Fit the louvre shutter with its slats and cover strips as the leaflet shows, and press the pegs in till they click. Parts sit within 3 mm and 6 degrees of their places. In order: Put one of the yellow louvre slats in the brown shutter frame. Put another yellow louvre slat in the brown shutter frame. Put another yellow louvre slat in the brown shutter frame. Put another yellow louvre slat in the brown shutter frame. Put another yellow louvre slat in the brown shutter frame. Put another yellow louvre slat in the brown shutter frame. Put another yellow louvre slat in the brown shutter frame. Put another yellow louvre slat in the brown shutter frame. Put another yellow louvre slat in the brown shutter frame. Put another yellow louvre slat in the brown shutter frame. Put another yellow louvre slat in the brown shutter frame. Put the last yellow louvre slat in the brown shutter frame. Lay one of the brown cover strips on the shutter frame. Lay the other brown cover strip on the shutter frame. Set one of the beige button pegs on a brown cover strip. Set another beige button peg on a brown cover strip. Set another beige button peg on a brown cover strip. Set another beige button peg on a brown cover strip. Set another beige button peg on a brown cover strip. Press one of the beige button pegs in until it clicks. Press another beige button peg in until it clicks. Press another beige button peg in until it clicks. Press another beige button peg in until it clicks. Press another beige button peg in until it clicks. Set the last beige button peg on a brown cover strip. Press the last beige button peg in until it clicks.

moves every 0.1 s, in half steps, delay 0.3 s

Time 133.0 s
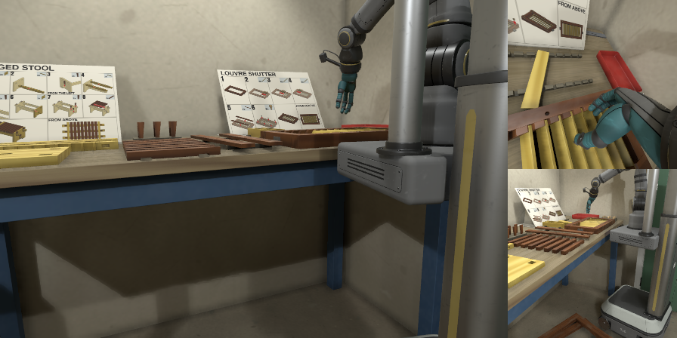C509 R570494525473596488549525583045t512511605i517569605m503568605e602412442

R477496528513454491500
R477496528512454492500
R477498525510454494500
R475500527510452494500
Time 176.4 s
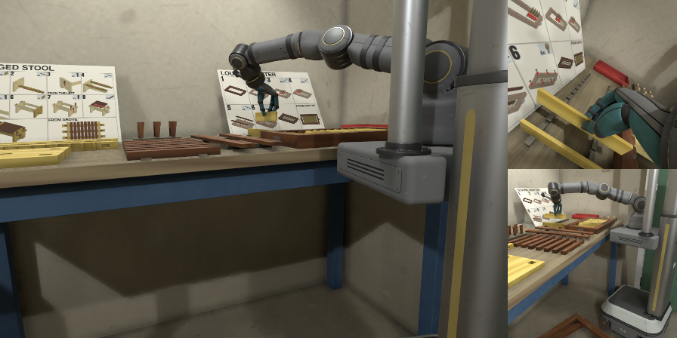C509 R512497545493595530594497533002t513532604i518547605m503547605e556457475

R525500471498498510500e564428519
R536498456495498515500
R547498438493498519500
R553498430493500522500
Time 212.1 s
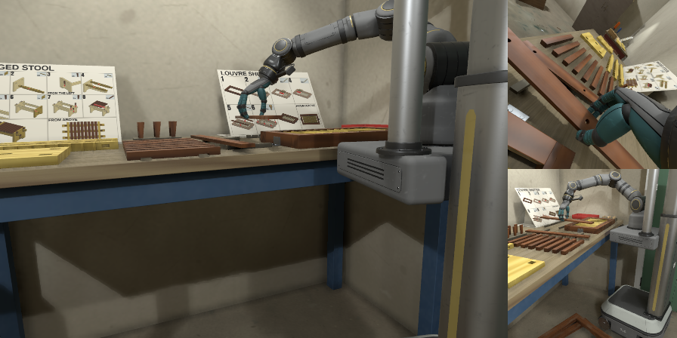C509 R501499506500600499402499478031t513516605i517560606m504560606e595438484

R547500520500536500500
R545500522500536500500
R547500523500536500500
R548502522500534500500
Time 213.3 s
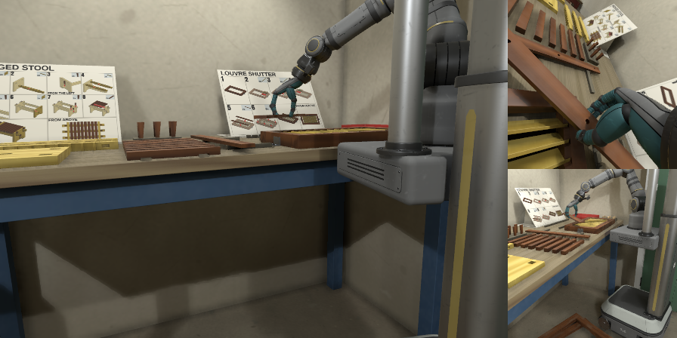C509 R526499517499600499410500543031t513516605i517560606m504560606e607421464

R545496522500536500500
R547498520500536500500
R545500519500534500500
R547502520500536500500
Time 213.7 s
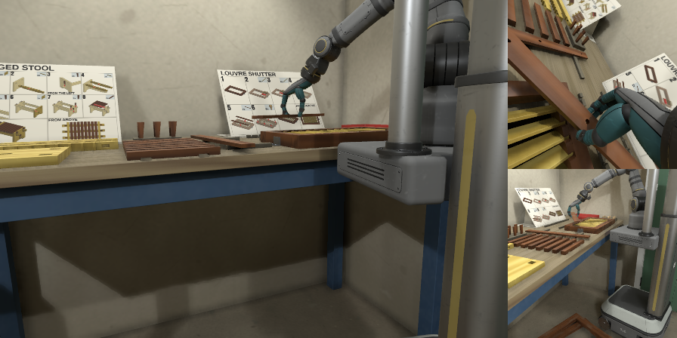C509 R533499520499600500420499560031t513516605i517560606m504560606e606418459

R545502519500536500500
R545502519500536500500
R545502519500536500500
R544506520500534500500
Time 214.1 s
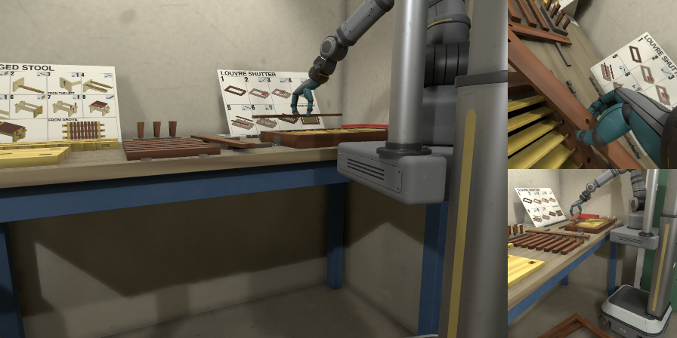C509 R540499523499600500434499575031t513516605i517560606m504560606e603415453

R541510520502530499500
R534512515500522497500
R525516510499516498500
R518518506
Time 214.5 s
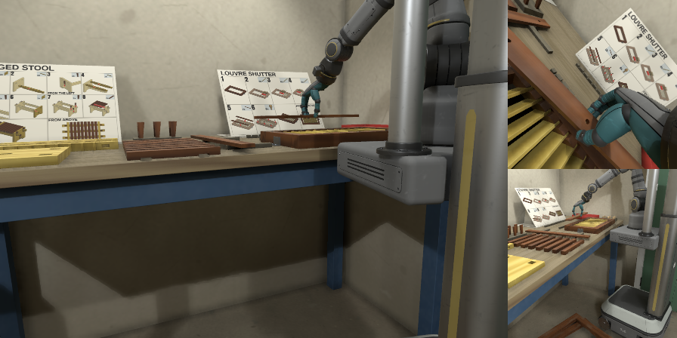C509 R549500527498600500453499588031t513516605i517560606m504560606e600413449

R512520505500506500500
R511518504
R510518502
R510518502500502500500
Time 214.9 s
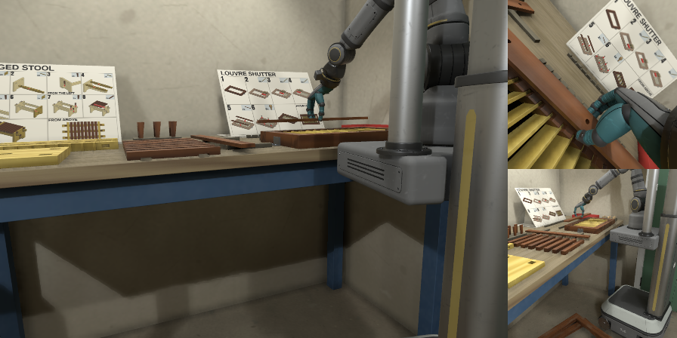C509 R552503529499600500460500591031t513516605i517560606m504560606e599414449

R508518503500502500500
R505514503
R504508502
hold
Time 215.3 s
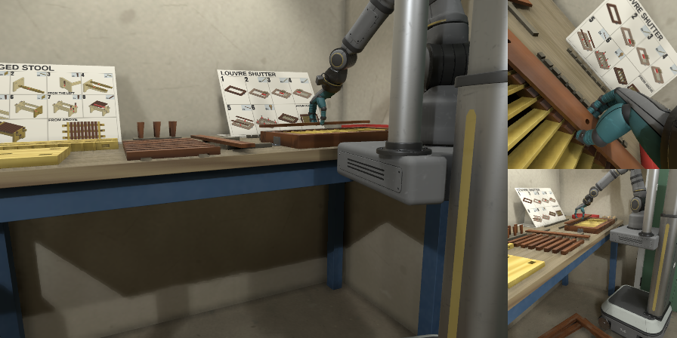C509 R554507529499600500461500592031t513516605i517560606m504560606e599414451

hold
hold
R501500502t501511498i501493498m500494498
hold
R501502502
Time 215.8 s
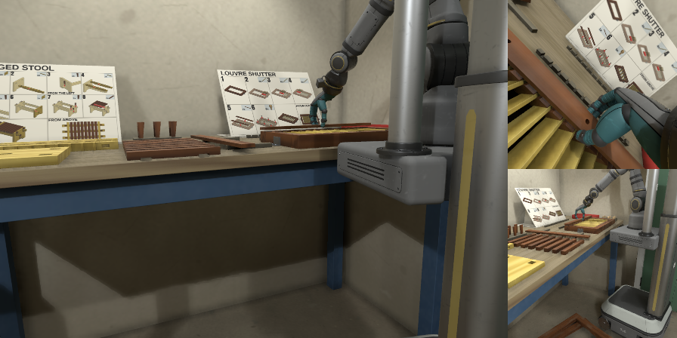C509 R554508529499600500462500592031t513516605i517560606m504560606e598414452

R501502502
hold
R503502500
hold
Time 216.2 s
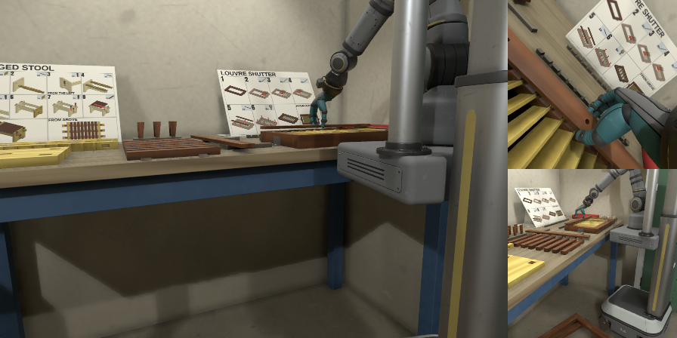C509 R554508529499600500461500592031t513515605i518559605m504560606e598414452

hold
hold
R501498502500502500500
hold
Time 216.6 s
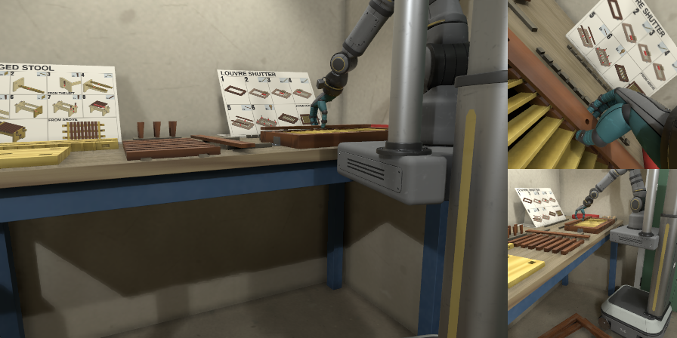C509 R555509529499600500461500592031t513515605i518559605m504560605e598415452

R501498502500502497500
hold
R501500502
R501502502
hold
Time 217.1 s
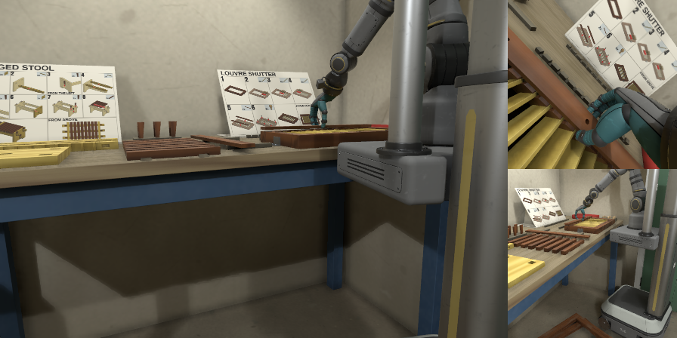C509 R555508529500600500462500593031t513515605i518559605m504560605e598414452

hold
hold
hold
hold
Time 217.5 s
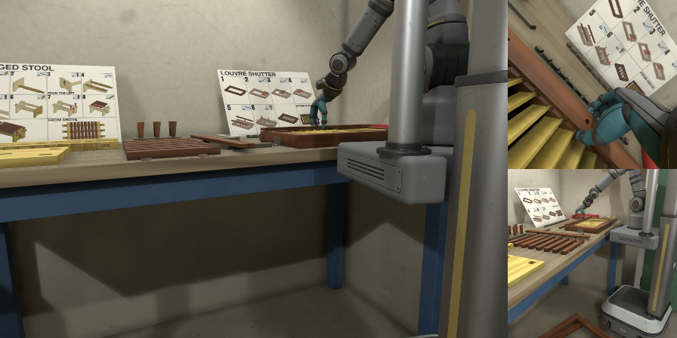C509 R555509530500600500462500593031t513515605i518559605m504560605e597415452

R500500500
hold
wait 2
Rt501509499i499495499m500496499
Rt500503500i500498500m500499500
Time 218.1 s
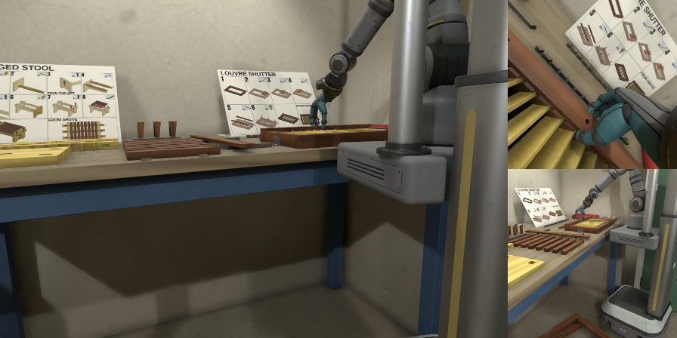C509 R555509529500600500462500593031t513515605i518559605m504560605e597415452

Rt500499500i500501500m500501500
Rt500499500i500501500m500502500
Rt500498500i500502500m500502500
Rt500498500i500503500m500503500
Rt500495500i500506500m500507500
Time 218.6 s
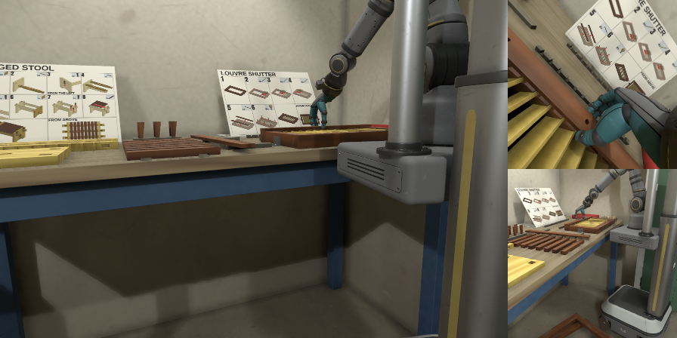C509 R555509529500600500462500593034t513514605i518560605m504561606e597415452

Rt500495500i500507500m500508500
Rt500497500i500506500
hold
hold
hold
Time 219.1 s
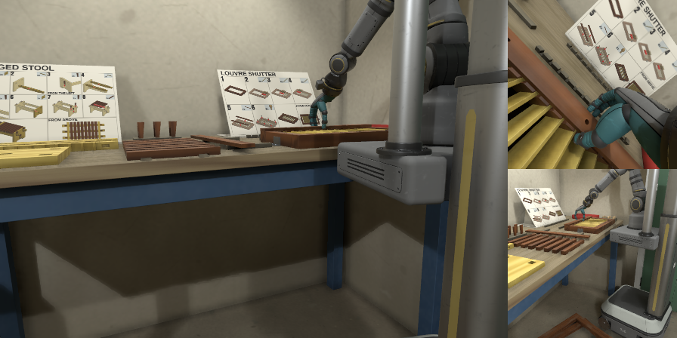C509 R555509529500600500462500593044t513510605i518566605m504567606e597415452

R500496500
R500488500
R500474500
R497460500500498500500
R482452492498490501500
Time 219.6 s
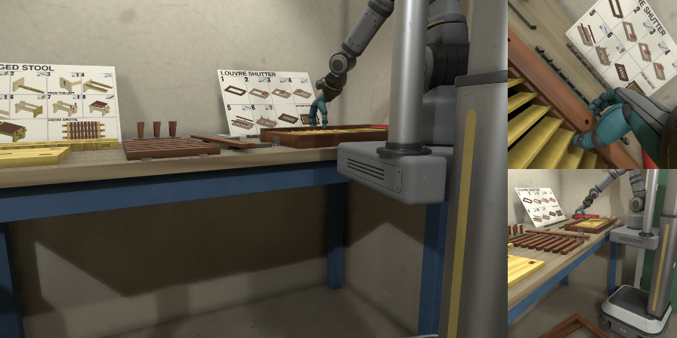C509 R554509529500600500463500593048t513509605i518569605m504570606e597415452

R462450480500478503500
R440456470501466502500
R426464464501458502500
R420474463500454500500
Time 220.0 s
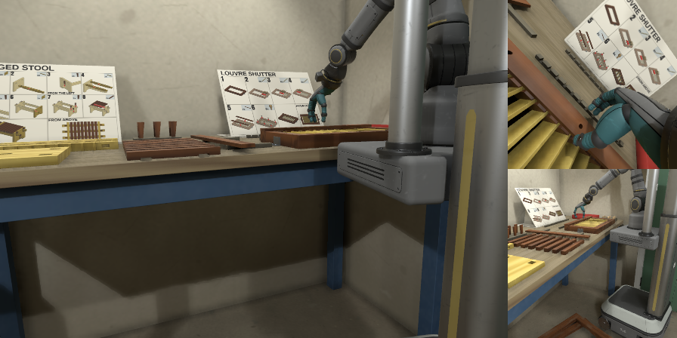C509 R552501528500600500458500591048t513509605i518569605m504570606e599413448

R420484463498454501500
R422494465498454501500
R425500465498454501500
R426504466501452502500e516518552
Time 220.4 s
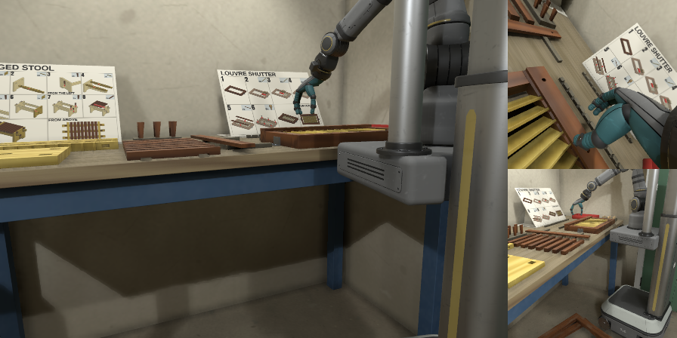C509 R540496522500600501439499579048t513509605i518569605m504570606e599413447

R426504466501452502500
R426504466501452502500
R424502468498454501500
R424502468498454501500
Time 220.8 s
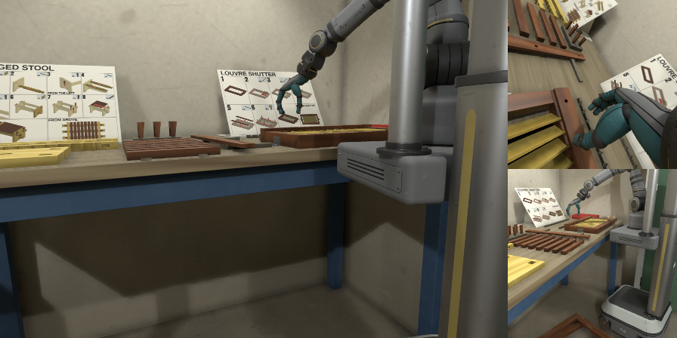C509 R527496516500600500419499559048t513509605i518569605m504570606e600415453

R424502468498454501500
R426502466500454500500
R426502466500454500500
R426504466500454500500
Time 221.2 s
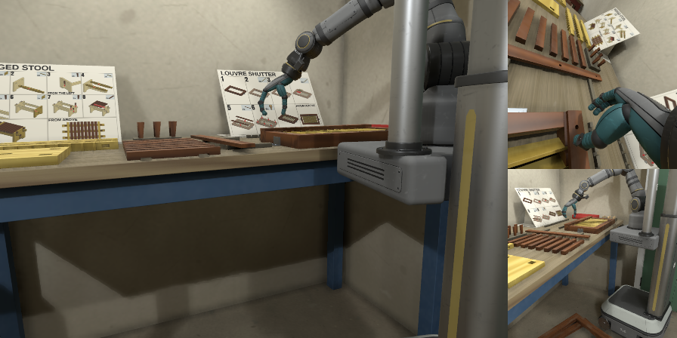C509 R514497510499600500406499535048t513509605i518569605m504570606e601420463

R424504468500454503500
R426504466500452503500
R426502466500452503500
R426502466500454500500
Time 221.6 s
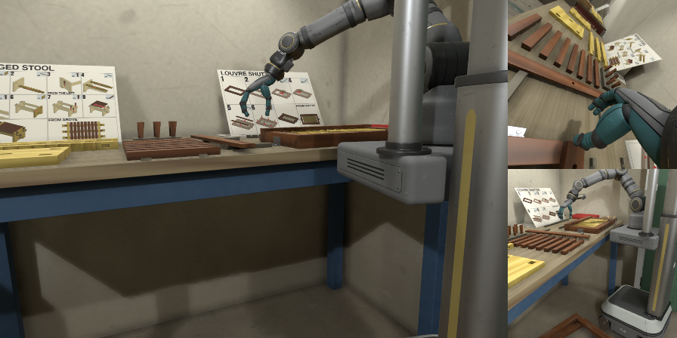C509 R501497504500600500400500508048t513509605i518569605m504570606e596426473

R426502466500454500500
R426508466500456500500
R430516468500458503500
R445528473500470503500
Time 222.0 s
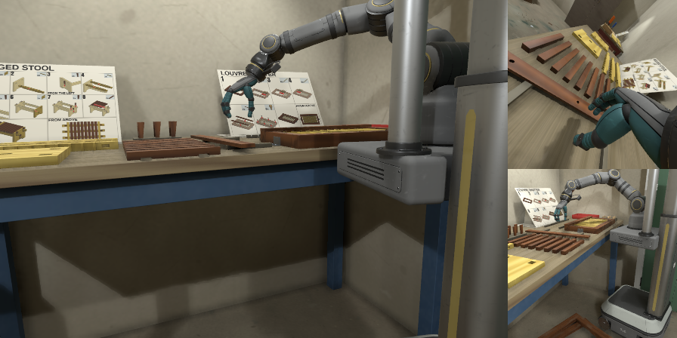C509 R488498498500600499402499480048t513509605i518569605m504570606e587436480

R462536480501482502500
R477540486500492500500
R485540489
R491532492
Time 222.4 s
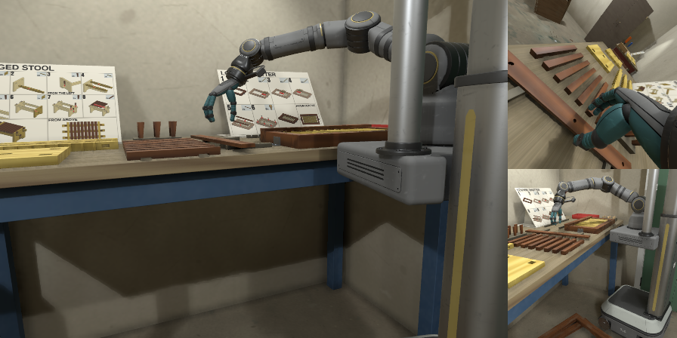C509 R476501493499600499409499458048t513509605i518569605m504570606e574446483

R495524497
R496512498501500502500
R500504500
hold
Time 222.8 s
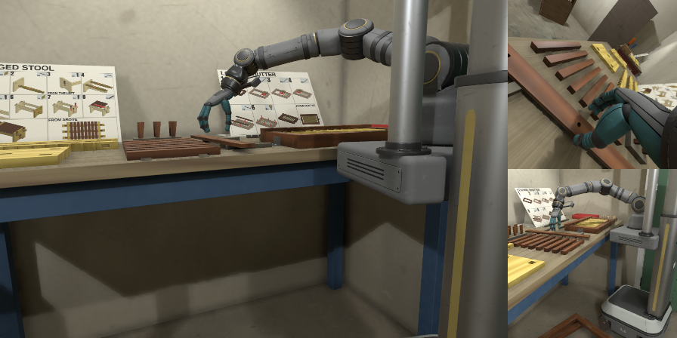C509 R473508491500600499410499456048t513509605i518569605m504570606e570451483

R503498500
hold
hold
R503502500
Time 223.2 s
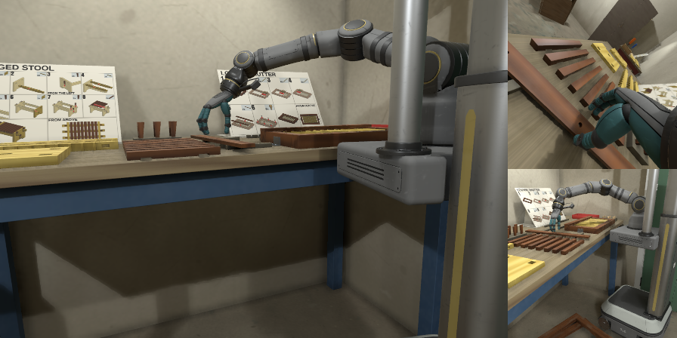C509 R473509491499600499410499456048t513509605i518569605m504570606e570451483

R503504500
R501510502
R503516503
R503520503
R504520502
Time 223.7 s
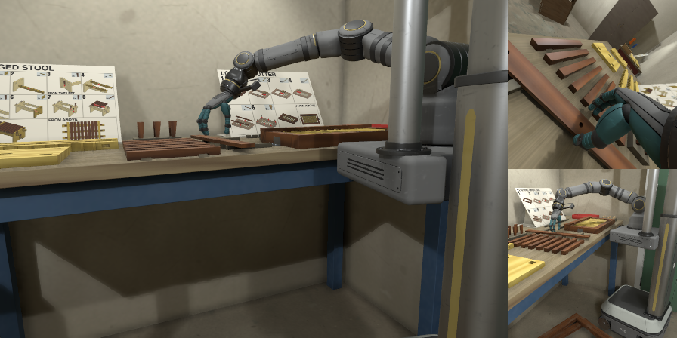C509 R473510491499600499410499456048t513509605i518569605m504570606e570451483

R503516500
R503512500
hold
hold
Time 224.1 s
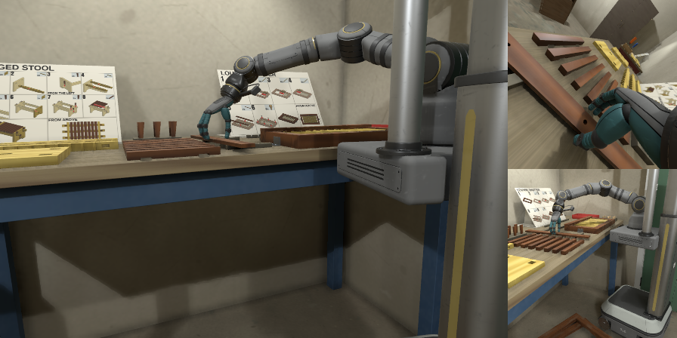C509 R473513491499600499410499456048t513509605i518569605m504570606e569453483

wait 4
R503496500
hold
hold
hold
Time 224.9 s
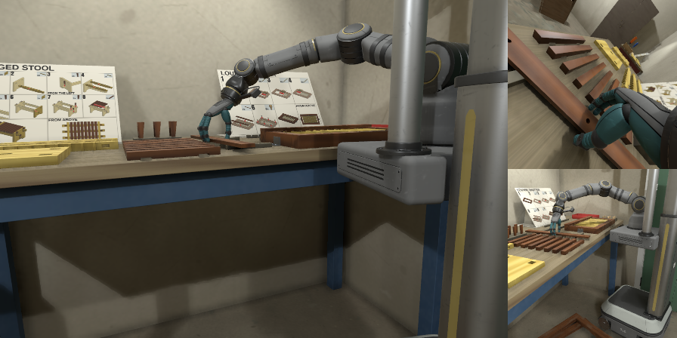C509 R473515491499600499410499456048t513509605i518569605m504570606e569453484

Rt500504500i499497500m500497500
Rt500506500i499495500m500494500
hold
Rt500505500i500495500m500494500
Rt500504500i500495500m500494500
Rt500504500i500495500m500494500
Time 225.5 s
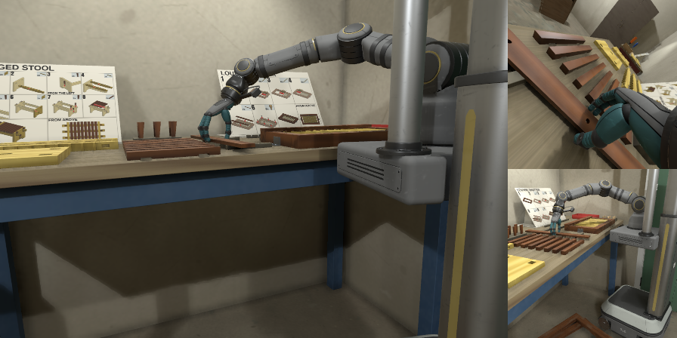C509 R473514491499600499410499456043t513511605i518567605m504568606e570453484

Rt500501500i500495500m500499500
Rt500503499i500499500m500498499
Rt500508498i500497499m500497498
Rt500512498i500495499m500496499
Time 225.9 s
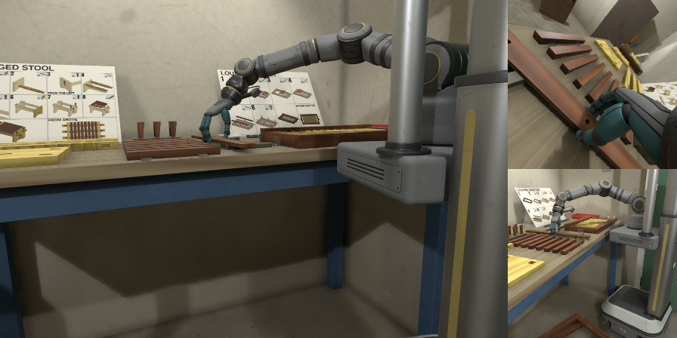C509 R473514491499600499410499456034t513515605i517562605m504561606e570453484

Rt500512498i500494499m500496499
Ri500493499m500495499
hold
Rt501511498
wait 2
R501498502
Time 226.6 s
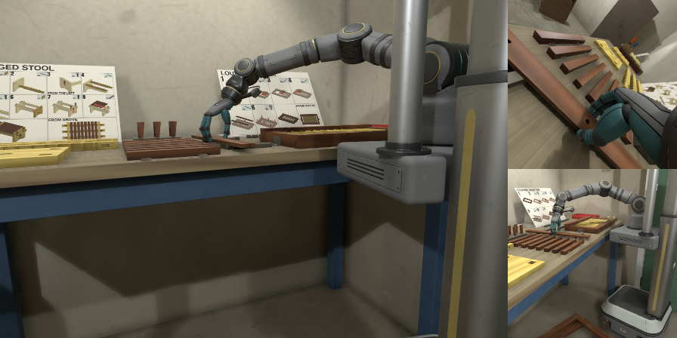C509 R473514492499600499410499456031t513517604i518561605m504561606e570453484

R501496502
R501494502
R501492502
R501490502
R501486502
R502480499
R502474499
R503470500
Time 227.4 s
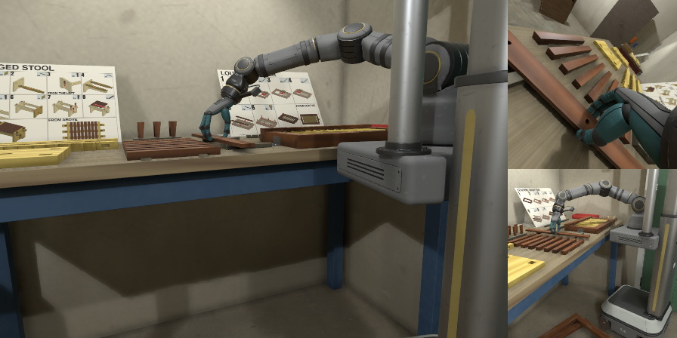C509 R473513492499600499410499456031t513517604i518561605m504561606e570453483

R503470500
R503470500
R503472500
R503476500
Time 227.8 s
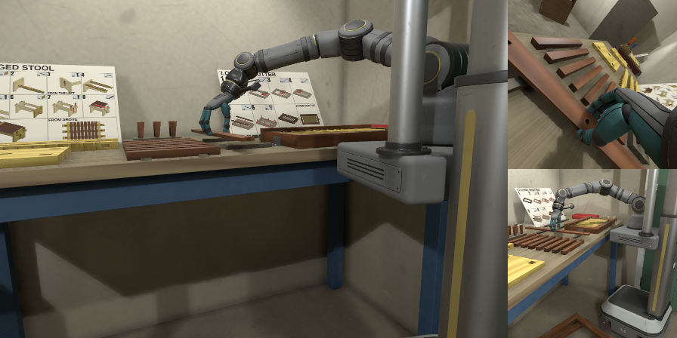C509 R473509492499600499410499456031t513517604i518561605m504561606e570451483

R501482502
R500490500
hold
hold
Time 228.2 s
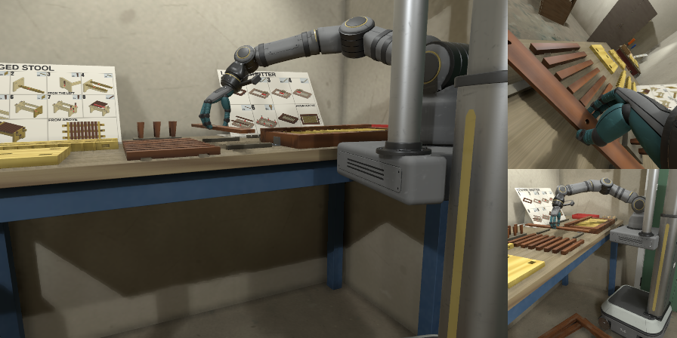C509 R474505492499600499410499456031t513517604i518561605m504561606e570450482

hold
R504494502500502500500
R508490503500504500500
R518484506500506500500
R528478508500510500500
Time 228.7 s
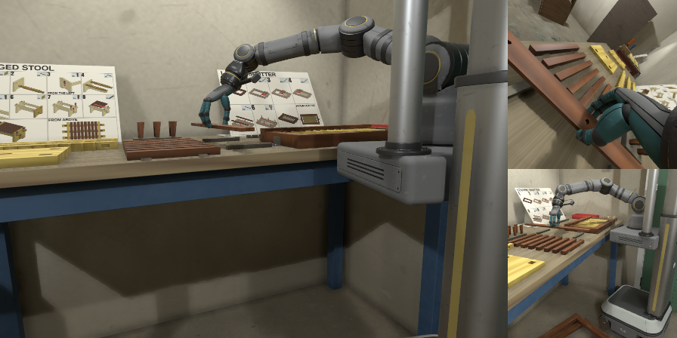C509 R473504492499600499410499456031t513517604i518561605m504561606e570449482

R536470511500514500500e541472504
R543468513499516498500
R553470515497522500500
R561476516497526500500
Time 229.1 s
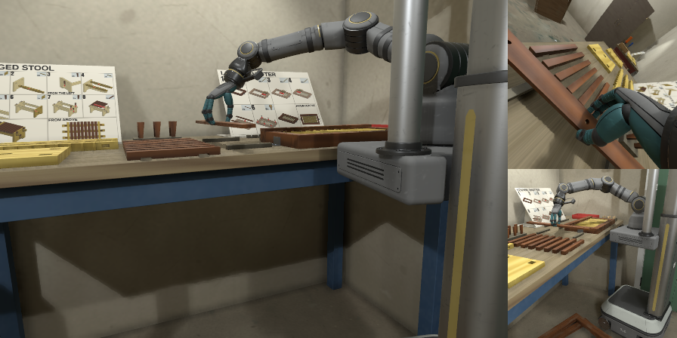C509 R476502492499600500409499460031t513517604i518561605m504561606e573447482

R570484516500532500500
R573490517500534500500
R575496517500534500500
R578498517499534498500
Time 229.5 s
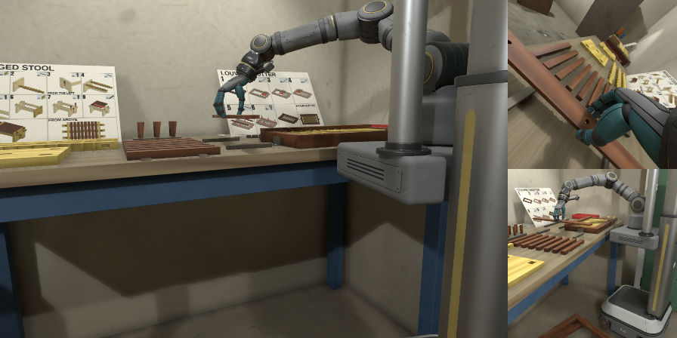C509 R487497495499600499403499475031t513517604i518561605m504561606e585438481

R578498517499536498500
R577496515499536498500
R577496515500536500500
R577500515500534500500
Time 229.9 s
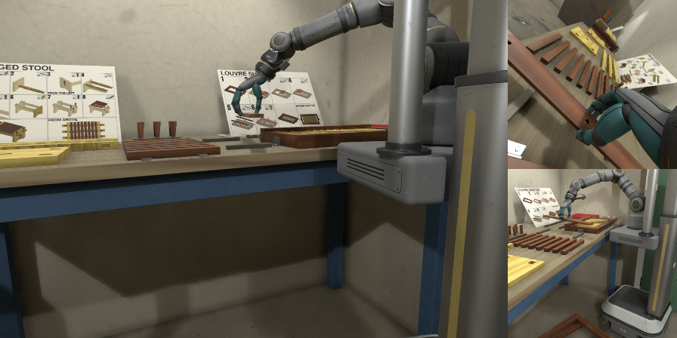C509 R498497498499600499400499493031t513517604i518561605m504561606e594431477

R577500515500536500500
R575500517499536498500
R575498517499536498500
R577498518499534498500
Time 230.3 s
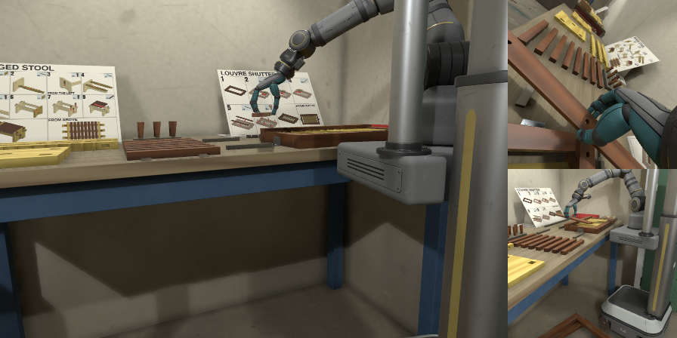C509 R512497501498600499401498517031t513517604i518561605m504561606e604422466

R575496517500534500500
R575496517500536500500
R575498517499536498500
R575500517499536498500
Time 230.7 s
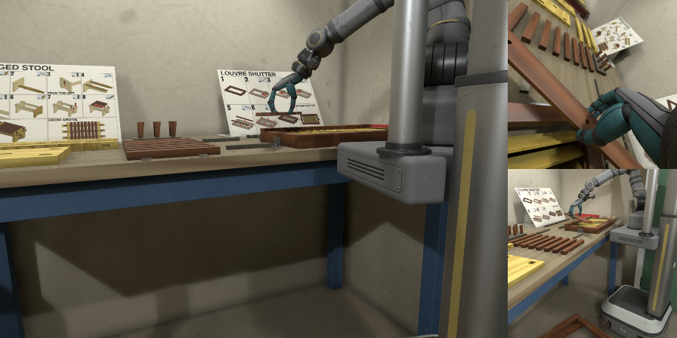C509 R524496503498600499406499535031t513517604i518561605m504561606e608417458

R575500517499536498500
R577498515500536500500
R577500515500536500500
R578500517500536500500
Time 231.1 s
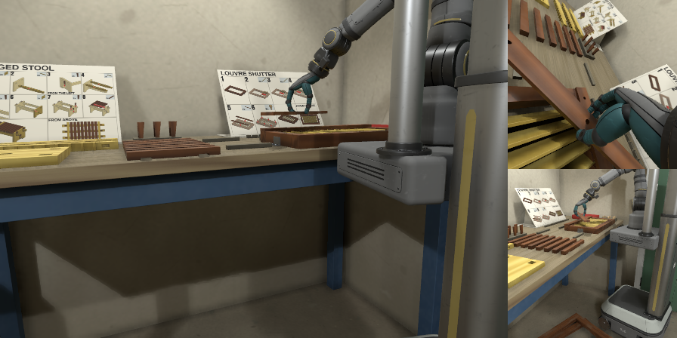C509 R536496506498600499416499554031t513517604i518561605m504561606e610414448

R577500515499536498500
R577500515500536497500
R577500515499536498500
R575498517500536500500
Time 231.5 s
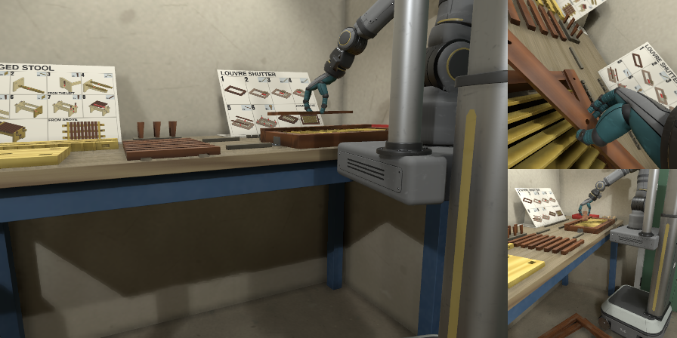C509 R549496509498600500429499571031t513517604i518561605m504561606e613413439

R577498518500536500500
R575498520502536499500
R577498518499536498500e506502476
R575496520499534498500e513504481
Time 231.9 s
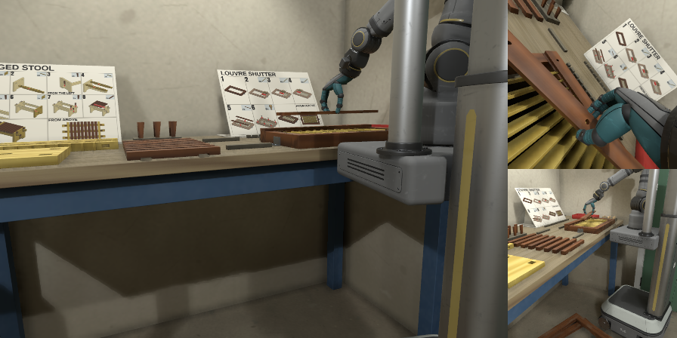C509 R564496512498600500448499586031t513517604i518561605m504561606e616413432

R570496516499532498500e515504487
R561498516500530500500e509502489
R545500512500522500500e506502492
R531500508500516500500e505502496
